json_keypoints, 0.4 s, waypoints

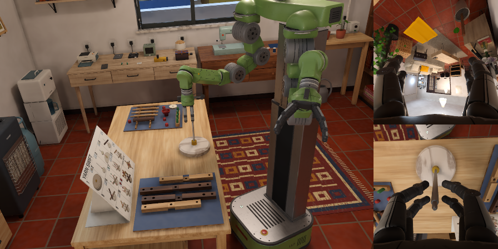R 464 -166 199, 0 0 -100, 38 92 0, 25, tips 18 -20 147, 18 20 147, -18 20 147, -18 -20 146. L 393 575 470, 54 47 -70, -65 76 0, 126, tips 18 74 147, 18 -74 147, -18 -74 147, -18 74 147. Base. Camera 1060 1239 1032, -33 -80 -50, -91 42 -7
{"right": {"points": [464.5, -165.0, 319.1, 455.9, -186.1, 199.2, 473.0, -145.0, 199.0], "thumb": [18.4, -20.4, 146.9], "index": [18.4, 20.2, 146.6], "middle": [-18.4, 20.4, 146.7], "ring": [-18.4, -20.2, 146.3]}, "left": {"points": [328.1, 519.6, 553.3, 345.8, 630.8, 469.3, 441.1, 520.1, 469.9], "thumb": [18.4, 74.0, 146.6], "index": [18.4, -74.1, 146.5], "middle": [-18.4, -74.1, 146.5], "ring": [-18.4, 74.0, 146.6]}, "base": [0.0, 0.0, 0.000]}

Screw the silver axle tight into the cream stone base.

{"right": {"points": [464.4, -152.1, 318.9, 472.3, -172.6, 198.9, 455.7, -131.5, 198.9], "index": [18.4, 20.5, 146.7], "middle": [-18.4, 20.2, 146.8], "ring": [-18.4, -20.5, 146.4]}, "left": {"points": [328.1, 519.7, 553.3, 345.9, 630.9, 469.4, 441.2, 520.2, 470.0]}}
